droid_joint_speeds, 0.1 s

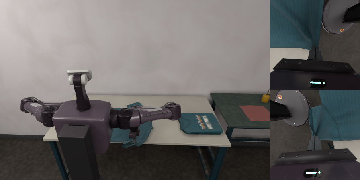R joints 90 76 -116 141 -73 -20 77, 261 -254 92, 0 0 -100, 97 -26 0, 2. L joints 80 61 -106 124 -72 -17 60, 338 228 62, 0 0 -100, -100 0 0, 3. Torso joints 766. Base. Camera -724 -360 1123, 86 8 -50, 8 -100 -3

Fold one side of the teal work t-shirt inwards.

[0.25, -0.08, 0.28, -0.12, -0.27, 0.46, 0.04, 1.00, 0.11, -0.12, 0.10, -0.13, -0.18, 0.22, 0.03, 0.96, 0.000, 0.000, 0.000, 0.00]
